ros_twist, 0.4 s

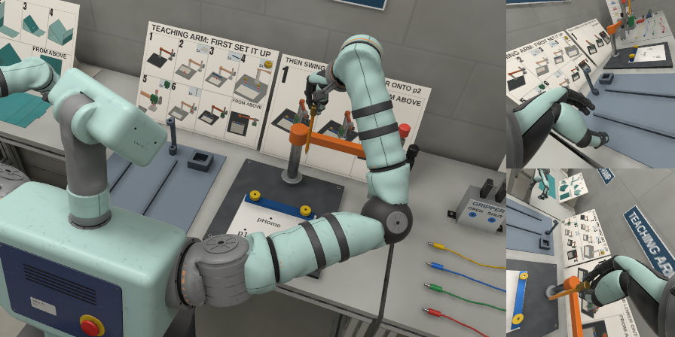R 509 -284 1165, 7 -5 -100, 72 69 2, 4, tips 13 31 104, 19 52 106, 3 43 104. L 466 278 947, -26 -33 -91, -78 62 0, 44, tips 13 -11 104, 18 -68 106, 3 -68 105. Base. Camera -301 -385 1753, 69 20 -70, 33 -94 6

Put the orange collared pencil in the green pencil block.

right_twist: {linear: {x: 0.011, y: -0.238, z: 0.016}, angular: {x: 0.00, y: 0.00, z: 0.00}}
right_gripper: {position: 0.000}
right_thumb: {thumb_x: 0.000, thumb_y: 0.000, thumb_z: 0.000}
right_index: {index_x: 0.000, index_y: 0.000, index_z: 0.000}
right_middle: {middle_x: 0.000, middle_y: 0.000, middle_z: 0.000}
left_twist: {linear: {x: 0.000, y: -0.001, z: 0.000}, angular: {x: 0.01, y: 0.00, z: 0.00}}
left_gripper: {position: 0.045}
left_thumb: {thumb_x: 0.000, thumb_y: 0.000, thumb_z: 0.000}
left_index: {index_x: 0.000, index_y: 0.000, index_z: 0.000}
left_middle: {middle_x: 0.000, middle_y: 0.000, middle_z: 0.000}
cmd_vel: {linear: {x: 0.000, y: 0.000}, angular: {z: 0.000}}
